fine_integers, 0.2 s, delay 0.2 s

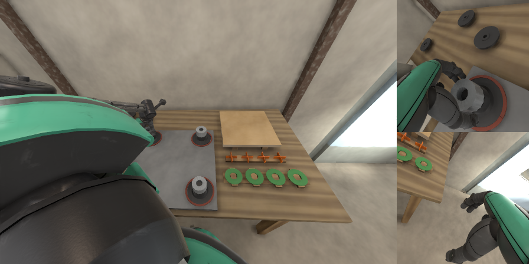R 401 -337 217, 1 1 -100, 91 42 1, 84, tips 15 -3 124, 24 96 125, 6 96 125, -10 40 66, -22 39 59. L 255 666 68, 0 0 -100, 22 -98 0, 70, tips 15 -4 124, 24 -90 125, 6 -90 125, -10 -40 66, -22 -40 60. Base. Head 45 42. Camera 88 59 585, 48 53 -70, 71 -71 -5
40131,-33687,21676,16968,26434,137,8419,1470,-294,12405,2397,9617,12498,639,9633,12494,-972,4044,6606,-2154,3900,5912,25463,66602,6805,31210,3469,6,7006,1530,-449,12412,2372,-8950,12530,579,-8960,12503,-1008,-4030,6620,-2151,-3951,5962,0,0,0,7866,7329

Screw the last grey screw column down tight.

40129,-33703,21670,16967,26434,138,8467,1455,-283,12407,2395,9634,12495,634,9698,12483,-980,4058,6528,-2126,3908,5869,25440,66612,6802,31212,3460,6,5453,1532,-1243,12411,2371,-8153,12530,602,-8192,12505,-1011,-3983,6607,-2141,-3950,5969,2,-2,0,7857,7328
